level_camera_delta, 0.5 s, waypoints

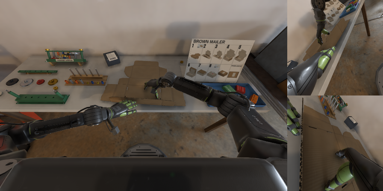R 55 572 428, 2 100 -1, -70 2 72, 96, tips 15 -11 123, 21 106 124, 4 109 125, -13 107 122, -28 104 102. L -113 560 236, 5 100 5, -65 7 -76, 29, tips 56 -104 74, 26 -142 99, 4 -153 102, -17 -141 101, -40 -122 86. Base. Head 0 55. Camera 1296, 0 82 57, 100 0 0

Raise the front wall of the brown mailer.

R502509495497499498493t500499500i500500500m503488502 L500500505501500500500t500500500i500498497m500500500r497490489l500501501 B500500500 E500500
